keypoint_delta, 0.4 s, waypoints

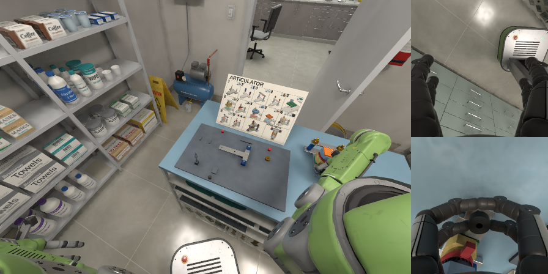R 564 660 307, 0 100 -4, -99 0 -13, 0, tips 18 -6 129, 18 3 129, -18 20 130, -18 -22 129. L -485 607 11, 0 100 0, 98 0 17, 126, tips 18 74 147, 18 -74 147, -18 -74 147, -18 74 147. Base. Head -10 50. Camera 693, 0 77 64, 100 0 0

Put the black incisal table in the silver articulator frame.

R500504506499500497499500497t500516488i500475479m500474483r500527484 L500500500500500500500500500 B500500500
